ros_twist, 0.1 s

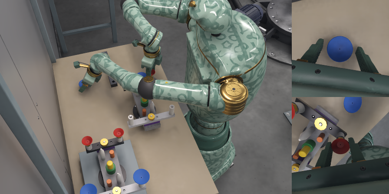R 321 -58 152, 0 0 -100, -54 -84 0, 38. L 634 -141 29, 46 -19 -87, -39 -92 0, 76. Base. Camera 503 857 1223, -10 -59 -80, -99 16 1

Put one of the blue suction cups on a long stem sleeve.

right_twist: {linear: {x: 0.001, y: 0.002, z: -0.004}, angular: {x: 0.00, y: 0.00, z: 0.00}}
right_gripper: {position: 0.023}
left_twist: {linear: {x: 0.000, y: 0.000, z: 0.000}, angular: {x: 0.00, y: 0.00, z: 0.00}}
left_gripper: {position: 0.076}
cmd_vel: {linear: {x: 0.000, y: 0.000}, angular: {z: 0.00}}
